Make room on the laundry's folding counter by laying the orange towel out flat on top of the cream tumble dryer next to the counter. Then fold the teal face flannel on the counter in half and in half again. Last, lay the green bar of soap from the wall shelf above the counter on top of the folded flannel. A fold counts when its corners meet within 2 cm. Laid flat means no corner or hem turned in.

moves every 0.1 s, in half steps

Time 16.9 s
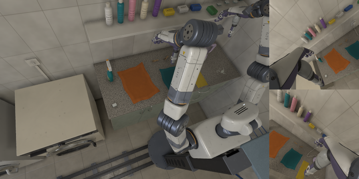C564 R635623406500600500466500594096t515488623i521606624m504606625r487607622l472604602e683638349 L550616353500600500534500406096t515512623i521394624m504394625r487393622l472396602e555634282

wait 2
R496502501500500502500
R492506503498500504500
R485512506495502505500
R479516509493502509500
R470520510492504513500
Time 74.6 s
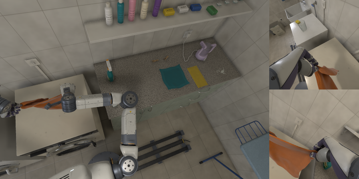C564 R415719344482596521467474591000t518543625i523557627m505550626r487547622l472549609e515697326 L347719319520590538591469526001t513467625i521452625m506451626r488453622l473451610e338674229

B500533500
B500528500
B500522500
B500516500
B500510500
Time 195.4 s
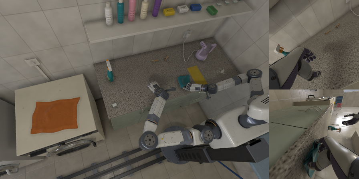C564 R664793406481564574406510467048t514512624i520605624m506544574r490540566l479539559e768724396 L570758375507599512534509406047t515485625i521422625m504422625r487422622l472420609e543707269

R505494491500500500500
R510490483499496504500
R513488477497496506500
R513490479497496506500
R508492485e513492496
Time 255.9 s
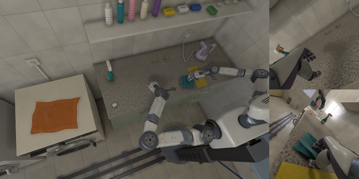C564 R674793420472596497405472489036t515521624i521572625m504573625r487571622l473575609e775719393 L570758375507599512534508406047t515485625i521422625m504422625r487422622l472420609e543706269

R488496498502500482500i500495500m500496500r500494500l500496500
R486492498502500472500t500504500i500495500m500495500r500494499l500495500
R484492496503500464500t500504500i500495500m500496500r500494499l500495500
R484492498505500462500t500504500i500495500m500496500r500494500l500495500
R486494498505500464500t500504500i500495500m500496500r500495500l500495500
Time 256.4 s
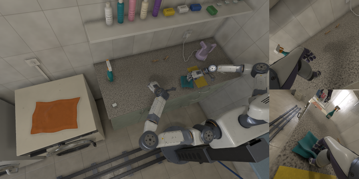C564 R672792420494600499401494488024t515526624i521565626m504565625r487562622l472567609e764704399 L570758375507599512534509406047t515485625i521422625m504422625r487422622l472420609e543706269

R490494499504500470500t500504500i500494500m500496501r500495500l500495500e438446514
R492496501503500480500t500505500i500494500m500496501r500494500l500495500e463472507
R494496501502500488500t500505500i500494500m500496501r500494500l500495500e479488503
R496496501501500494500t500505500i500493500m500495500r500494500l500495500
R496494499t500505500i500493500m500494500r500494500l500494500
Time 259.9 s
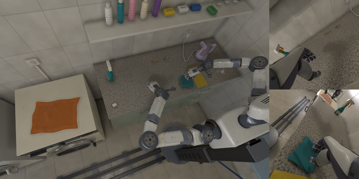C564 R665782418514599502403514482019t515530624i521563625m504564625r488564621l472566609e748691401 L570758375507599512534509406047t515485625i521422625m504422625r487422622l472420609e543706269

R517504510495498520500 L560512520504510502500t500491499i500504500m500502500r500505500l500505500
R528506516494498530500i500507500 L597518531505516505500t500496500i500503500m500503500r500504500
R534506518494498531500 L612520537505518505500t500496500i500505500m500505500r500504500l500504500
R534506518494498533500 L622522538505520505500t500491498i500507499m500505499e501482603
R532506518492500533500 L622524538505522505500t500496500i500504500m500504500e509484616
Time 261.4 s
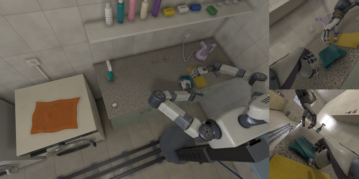C564 R678787427452587490415451482035t515522624i521572625m504572625r488572621l472575609e778728390 L647778397506593536491537407024t515472624i521433626m504433625r487433622l472431609e564717338

L608556510534512498500e580600555
L597556512534510498500e578598540
L569552515529506498500e561578524
L542546516523504497500
L517530512
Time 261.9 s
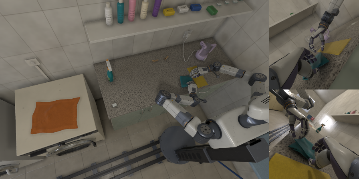C564 R678787427451587490415450482035t515522624i521572625m504572625r488572621l472575609e778728390 L668790401510581557486558420024t515473624i521433626m504433625r487433622l472431609e580738347

L505514505506500499500
hold
hold
hold
hold
L503500506
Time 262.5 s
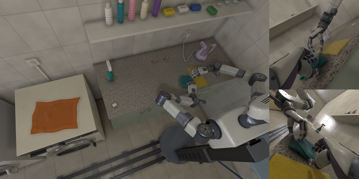C564 R678787427452587490415451482035t515522624i521572625m504572625r488572621l472575609e778728390 L668792402511580559486560421024t515473624i521433626m504433625r487433622l472431609e581740347

L507500511
L510500515
L510498513
L507492511
L503486508
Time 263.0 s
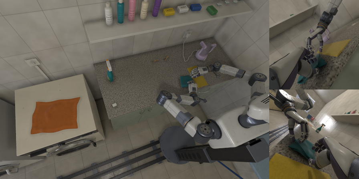C564 R678787427452587490415451482035t515522624i521572625m504572625r488572621l472575609e778728390 L670791404511580559486560421024t515473624i521433626m504433625r487433622l472431609e583740348

L501484510
L501486510e501486506
L501492508e501486506
L499496504
hold
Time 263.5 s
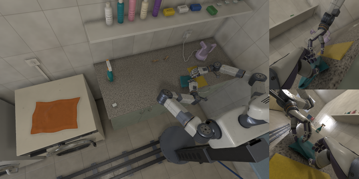C564 R678787427452587490415451482035t515522624i521572625m504572625r488572621l472575609e778728390 L670789406511580559486560421024t515473624i521433626m504433625r487433622l472431609e583737349

hold
hold
L500502498t500494500i500506500m500505500r500506500l501506500
L501504496
L499504494t500494500i500506500r500506500l500506500
L499504494t500495500i500507500m500505500r500506500l500506500
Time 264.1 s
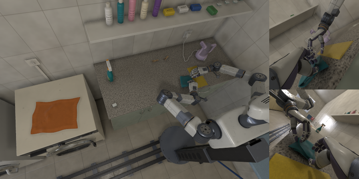C564 R678787427452587490415451482035t515522624i521572625m504572625r488572621l472575609e778728390 L670789406511580559486560421013t515467624i521439626m504438625r487439622l472437609e583738349

L499504494t500496500i500506500m500505500r500506500l500505500
L499504496t500495500i500507500r500506500l500506500
L499504496t500495500i500507499m500505500r500506499l500506500
Lt500495500i500507499m500505500r500506499l500506500
Lt500494500i500507499m500505500r500506500l500506500
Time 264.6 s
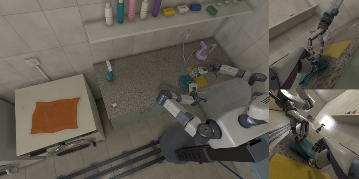C564 R678787427452587490415451482035t515522624i521572625m504572625r488572621l472575609e778728390 L670790404511580559486560421001t515462625i521447626m504445626r487448621l472446610e583738348

L502496500t500492499i500507498m500505500r500505500l500506500
L506482501498494500500t500496499m500506500r500504500
L512466500496488499500i500504499m500507499
L516462500496484501500t500488496i499506498m500504498e531492522
L518466502496482501500t502474491i498512495m500506496
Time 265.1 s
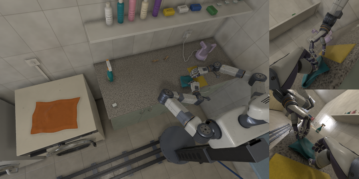C564 R678787427452587490415451482035t515522624i521572625m504572625r488572621l472575609e778728390 L671785404507581558491559420000t515464626i522449626m504449627r487453622l472451610e585738350

L518474502498482502500t504463484i497518492m501508494
L516480502498484500500t504461481i497520490m501510494
L510488501498488500500
hold
Li496520491
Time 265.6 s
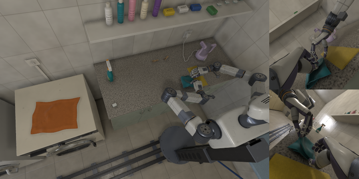C564 R678787427452587490415451482035t515522624i521572625m504572625r488572621l472575609e778728390 L674781405500582557500557418000t515460625i523450626m504447626r487453622l472451610e592739354

Lt504464482
hold
hold
hold
L502498500
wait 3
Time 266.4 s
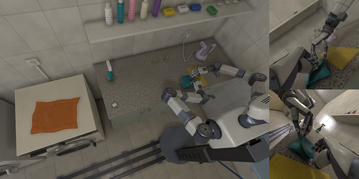C564 R678787427452587490415451482035t515522624i521572625m504572625r488572621l472575609e778728390 L674781405500582557500557418000t515461625i522450626m504447626r487453622l472451610e592739354

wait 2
R501504478
R499508458
R490510452
R478506467
R466502482
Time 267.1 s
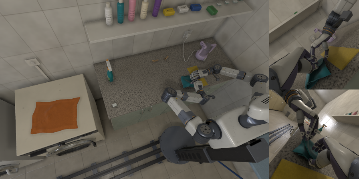C564 R676788420451587490415450482035t515522624i521572625m504572625r488572621l472575609e780728388 L675781405500582557500557418000t515461625i522450626m504447626r487453622l472451610e592739354

R465498493
R472492513500502500500
R482492528500504500500
R491492535500506502500
R498496534
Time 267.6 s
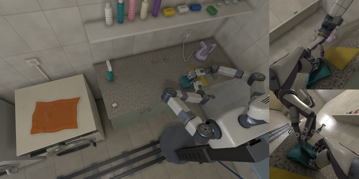C564 R671787423451587491415450484035t515522624i521572625m504572625r488572621l472575609e776729391 L674781405500582557500557418000t515461625i522450626m504447626r487453622l472451610e592739354

R501498524500504500500
hold
hold
hold
hold
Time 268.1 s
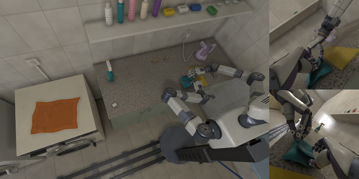C564 R671787426451587492414450485035t515522624i521572625m504572625r488572621l472575609e775729391 L674781405500582557500557418000t515461625i522450626m504447626r487453622l472451610e592739354

hold
R502502500t500506500i500495500m500495500r500495500l500496500
R504502501
R506504501t500506500i500495500m500495500r500495500l500495500
Rt500505500i500494500m500495500r500495500l500495500
R504502501t500504500i500495500m500495500r500495500l500494500
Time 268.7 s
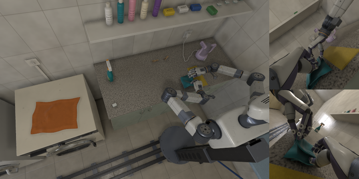C564 R671788426451587492414450485022t515529625i521566626m504566625r488566621l472569610e775729391 L674781405500582557500557418000t515461625i522450626m504447626r487453622l472451610e592739354

R504502501t500504500i500494500m500495500r500495500l501494500
R506502501t500504500i500494500m500495500r500495500l501494500
R506502501t500504500i500494500m500495500r500495500l500494500
R504502501t500505500i500494500m500495500r500495500l500494500
R504504501t499505500i500494500m500495500r500495500l500494500
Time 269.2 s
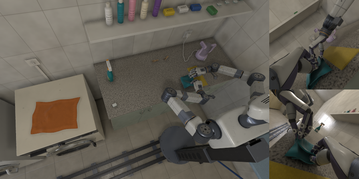C564 R673788426451587492415450485008t516535625i521557626m504558625r488558622l472560610e776729391 L674781405500582557500557418000t515461625i522450626m504447626r487453621l472451610e592739354

Rt499505500i500494500m500495500r500495500l500494500
Rt500505500i500493499m500495500r500495500l500494500
Rt500507500i500492498m500494500r500495500l500494500
R500498500t500506499m500494499r500495500l500494500
R496486501500496498500t500505499i500495499m500493499r500495500 L502502502
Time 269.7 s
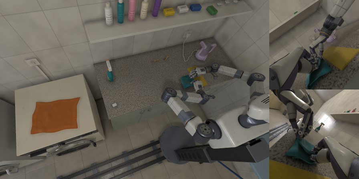C564 R673788426451587492415450485003t515535626i522553626m504553627r487551622l472551610e776729391 L674781405500582557500557418000t515461625i522450626m504447626r487453621l472451610e592739354

R492472503501492494500t500514496i499492497m500496498r500496500 L503502504500498500500
R487468504501488494500t502527490i498486494m501494496 L505502509500494500500
R487472506501486494500t503538483i497480491m501491494 L505502511500492500500
R487482510501486496500t504541480i497479490m501490494 L504504513500492500500
R486486512501486496500t504540481 L504504513498490500500
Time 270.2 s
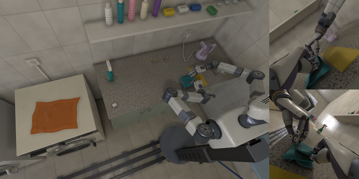C564 R671783427455589488414454478001t516536626i522552626m504551626r487547622l472549610e772725394 L675781407498582557503557418000t515461625i522450626m504447626r487453621l472451610e595740355

R486492512501488496500 L504504513498490500500
R486490514502488496500 L502504512498490500500
R486490514502488498500 L502504512498490500500e519502507
R487492510500488498500 L503502510498490500500e519502507
R491494507500492498500 L503502508e513500506
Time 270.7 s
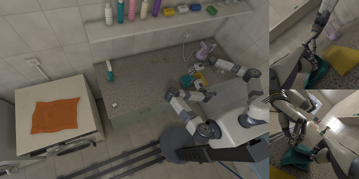C564 R667780430459590484416456468001t516537626i522553627m504551626r487547622l472548610e764724398 L676782410493583556511556418000t515461625i522450626m504447626r487453621l472451610e600741356

hold
hold
hold
R494500497
R489502493500504500500
